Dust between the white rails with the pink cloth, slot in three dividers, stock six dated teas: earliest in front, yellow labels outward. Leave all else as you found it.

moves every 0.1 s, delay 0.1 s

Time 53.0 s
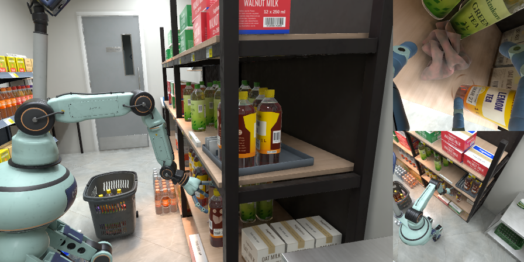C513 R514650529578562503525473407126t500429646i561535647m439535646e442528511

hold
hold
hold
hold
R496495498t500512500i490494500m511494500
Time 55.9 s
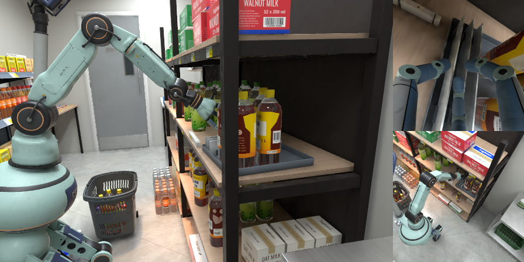C513 R535552505581558510513500401026t500478647i517510646m483510646e418461482

R502501500
hold
hold
R502503500
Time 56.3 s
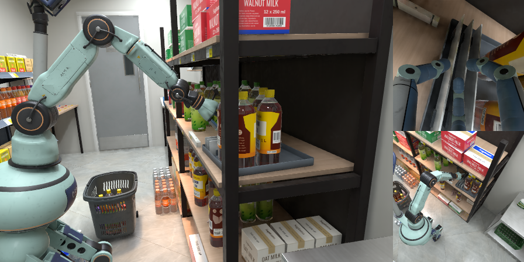C513 R536552504581558510513500401028t500478647i519511647m482511647e419462482

R505507500
R509513500
R513517500500501500500
R514519501
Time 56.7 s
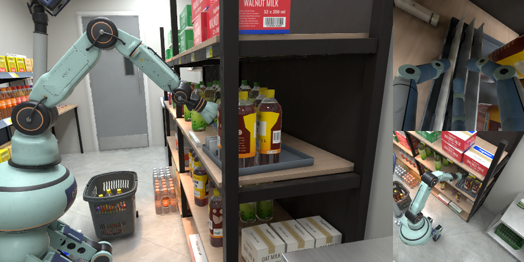C513 R539556504581558510512500401028t500478647i519511647m482511647e422464483

R512519502
R510518501
R508516501
R504511501
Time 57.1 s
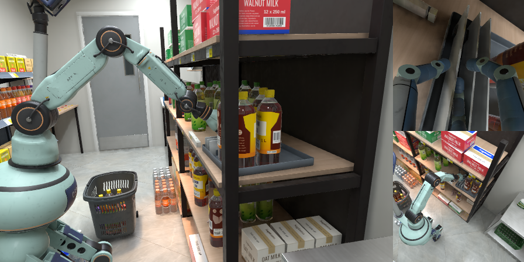C513 R544565505581558509512500401028t500478647i519511647m482511647e428471484

R502506501
hold
hold
hold
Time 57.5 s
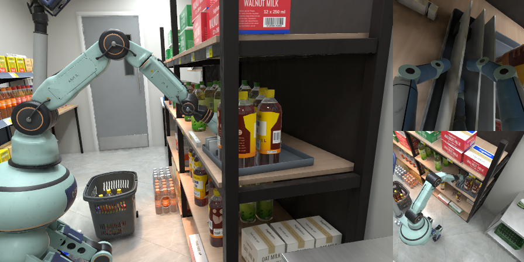C513 R545567505581558509512500401028t500478647i519511647m482511647e430474484

Rt500505500i496497500m504497500
hold
Rt500505500i495497500m505497500
Rt500505500i495497500m505497500
Rt500505500i495497500m505497500
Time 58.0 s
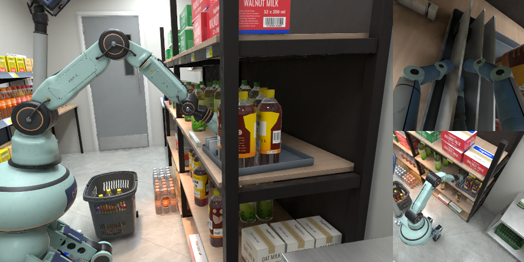C513 R545567505581558509512500401018t500483647i515508647m486508647e430474484

Rt500505500i495497500m505497500
Rt500505500i495497500m505497500
Rt500501500i495497500m505497500
Ri495497499m506496499
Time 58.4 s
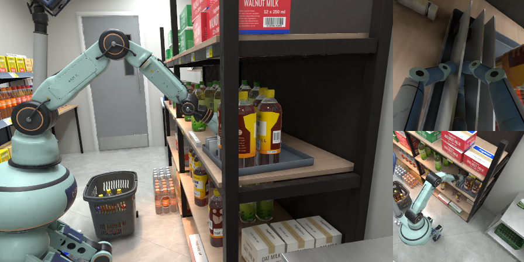C513 R545567505581558509512500401008t500488647i510505647m490506648e430474484

Rt500502499i498499499m503498499
Rt500514493i486492491m514491490
Rt500525485i475485479m525484478
R500499500t500531479i468481469m532480468
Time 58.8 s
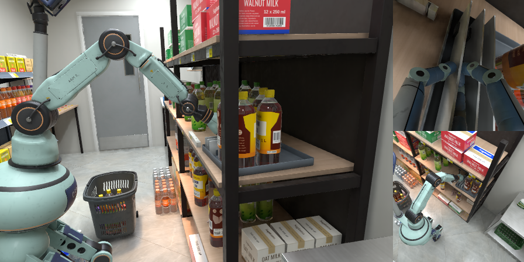C513 R545567505581558509512500401002t500489647i506504646m494505647e430474484

R500497500t500529480m531480470
R500492500i470481471m530480471
R500487499t500527481m531480470
R499481500
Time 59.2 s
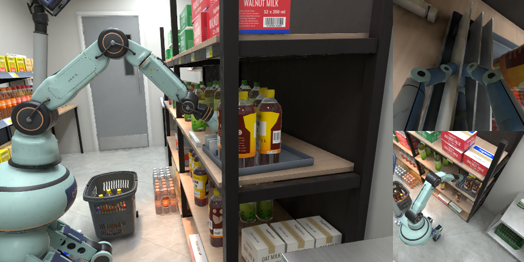C513 R545564505581558510512500401000t500491646i505504646m495505646e430473484

R497475500
R493478509
R490487524
R488495537
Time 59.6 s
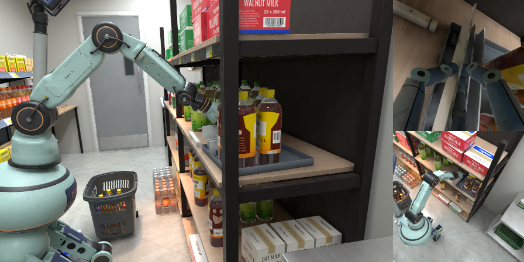C513 R543555508581558510512500401000t500491646i505504645m495505646e425468484

R486499545
R485501549
R485502551
R485502552i469481470
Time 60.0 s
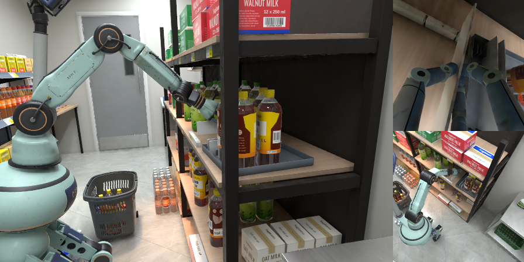C513 R537555528581558510512500401000t500491646i505504645m495505646e422467492

R485503553
R486503551
R485503551
R486504548
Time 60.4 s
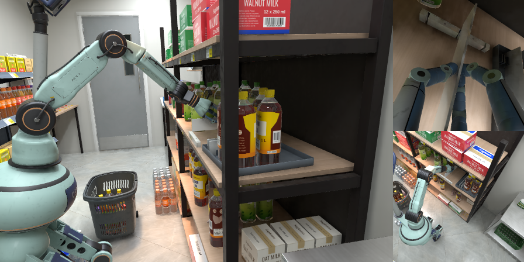C513 R530556551581558509512500401000t500491646i505504645m495505646e421471502

R489504541
R492504531
R495503519
R497501509
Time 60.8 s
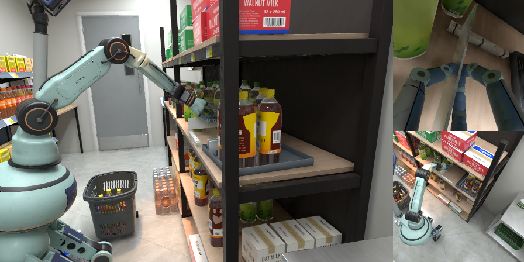C513 R526558567581558509512500401000t500491646i505504645m495505646e420476511

R499500503
hold
hold
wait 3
R501499500500501500500
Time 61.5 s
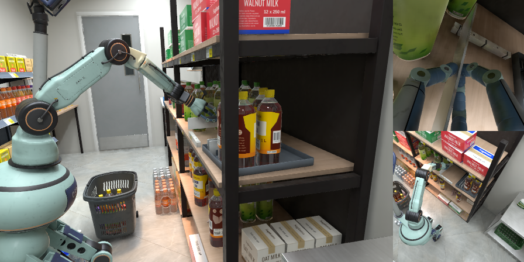C513 R526558568581558510512500401000t500491646i505504645m495505646e420477513

hold
R500500500
hold
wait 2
R500501500501499501500
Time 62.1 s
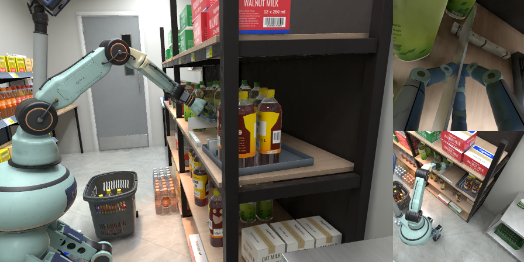C513 R526558568581558509511500401000t500491646i505504645m495505646e420477513

R501501499501498503500
R501501499502498503500
R501502499502499502500
R501504500
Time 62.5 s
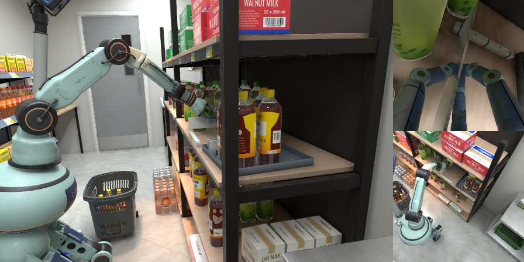C513 R526559568579560512513503401000t500491646i505504645m495505646e420477512

R501506500500500501500
R500507500
R501505500
R503504501
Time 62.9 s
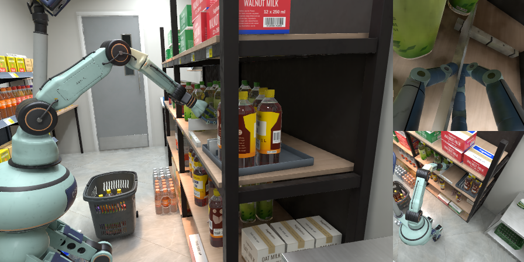C513 R526561568578561512513503401000t500491646i505504645m495505646e421478512

R505503501
R504502501500500499500
R502503500500500498500
R500505500501500497500
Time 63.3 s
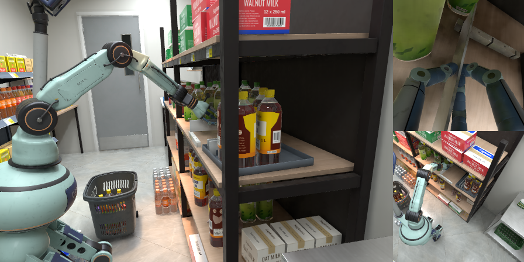C513 R528563568579560512513503401000t500491646i505504645m495505646e422480513

R499507500501500497500
R499508500
R499509500500500499500
R499510500
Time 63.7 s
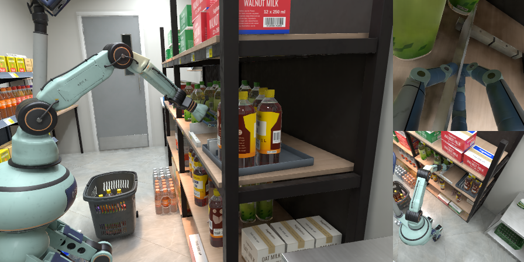C513 R528566568581557513513503401000t500491646i505504645m495505646e423481513

R499508500
R500504500
R500502499
hold
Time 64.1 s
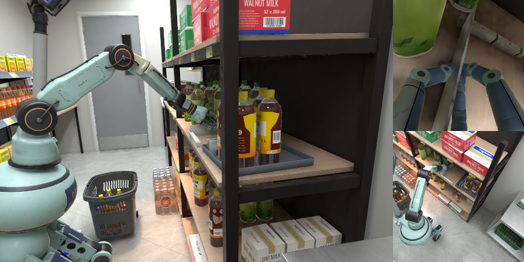C513 R528568568581557513513503401000t500491646i505504645m495505646e423482514

R500502500
hold
Rt500521487i475485479m524484479
Rt500508496i491494494m509494494
Rt500499500i501500500m499500500
Rt500497500i502501500m497501500
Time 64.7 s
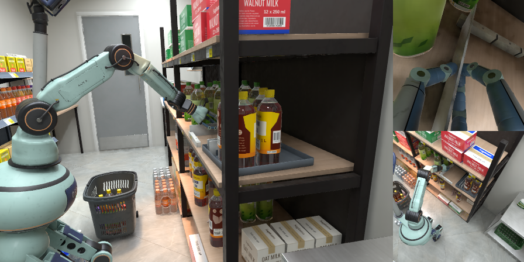C513 R527568568581557513513503401000t500490646i506504646m495505646e423482514

Rt500495500i504502500m496502500
Rt500488500i511506500m489505500
Rt500486499m489505500
R500500500t500493500i509505501
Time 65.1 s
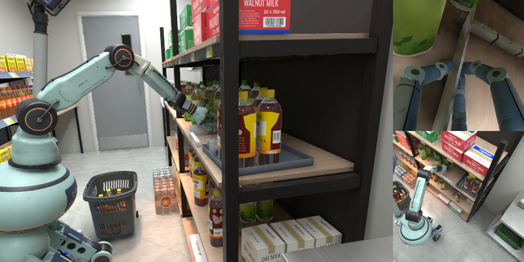C513 R528569568581557513513503401016t500481646i512508646m489508646e424483514

Rt500500501m495502501
Rt500503501
hold
R499497500i501500500m499500500
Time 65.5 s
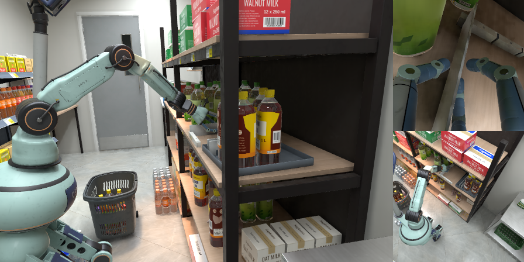C513 R528569568581557513513503401028t500478647i518511647m482511647e424483514

R498494500
R496488499
R494482498
R493477494
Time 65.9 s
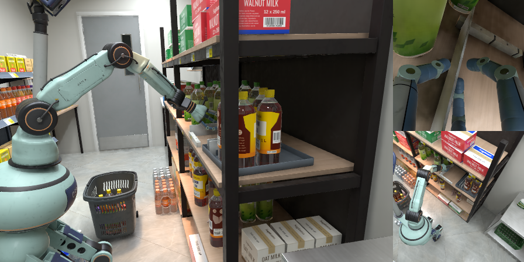C513 R526565568581557513513503401028t500478647i519511647m481511647e422480513

R493477488
R496483472499501501500
R499490455499501502500
R502492444
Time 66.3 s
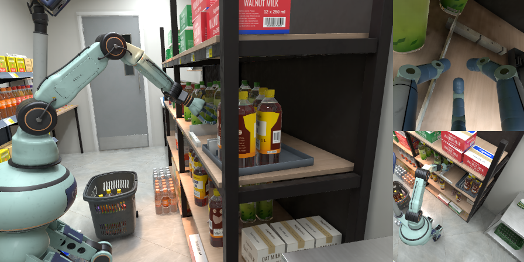C513 R524556559581558512513502401028t500478647i519511647m481511647e418472508

R504493440499501500500
R507494440
R510494440499501499500
R513494441499501499500
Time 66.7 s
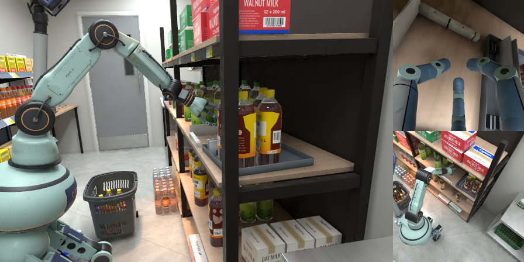C513 R526553533581558511512502401028t500478647i519511647m481511647e416463495

R515495443499501498500
R517498447
R519499451
R517500460
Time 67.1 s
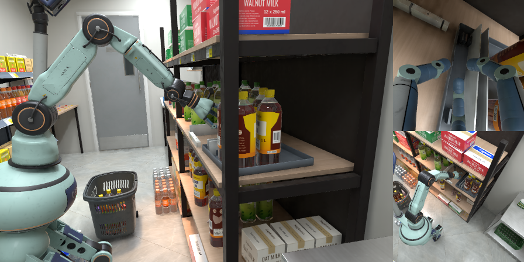C513 R533552509582556510511500401028t500478647i519511647m481511647e417461485

R514502468499500501500
R508502480
R505501489500500501500
hold
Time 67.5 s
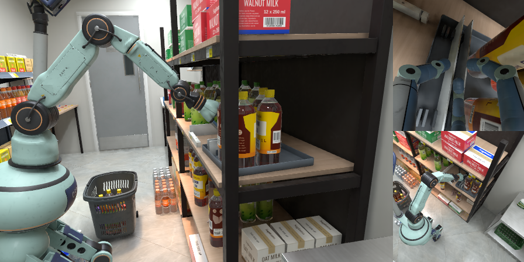C513 R538552497581557509512500401028t500478647i519511647m481511647e420462480

hold
R500500500
hold
R500501500
R502503500
R505506500
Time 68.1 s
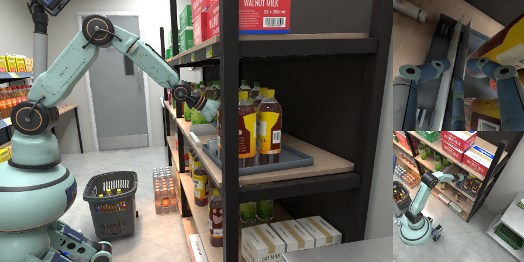C513 R538552496581558509511500401028t500478647i519511647m481511647e420462479

R509512500
R513517500
R514520501
R512519502
